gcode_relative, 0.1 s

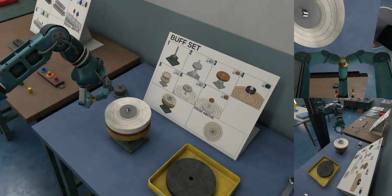R 439 125 166, 0 0 -100, -100 8 0, 14, tips 0 -16 135, 13 7 135, -13 8 135. Base. Camera 384 -525 726, 26 71 -65, 94 -33 2

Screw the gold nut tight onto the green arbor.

G91 G1 X20.7 Y-10.0 Z-0.6 A0.0 B0.0 C0.0 S0.0
